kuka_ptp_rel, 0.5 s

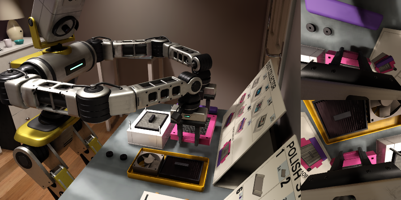R joints 88 7 -90 59 -91 89 -39, 542 -27 855, 0 0 -100, -100 -2 0, 43. L joints 88 31 -89 74 -92 90 134, 540 176 857, 0 0 -100, 100 2 0, 43. Torso joints 325. Base. Camera 710 -734 1351, -35 83 -43, 93 36 -6

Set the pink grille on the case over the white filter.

R: PTP_REL {A1 5.56, A2 0.35, A3 2.69, A4 0.83, A5 3.02, A6 5.75, A7 0.67}
R: GRIP(36.0)
L: PTP_REL {A1 5.34, A2 -0.30, A3 2.45, A4 -0.22, A5 2.99, A6 6.12, A7 0.05}
L: GRIP(35.9)
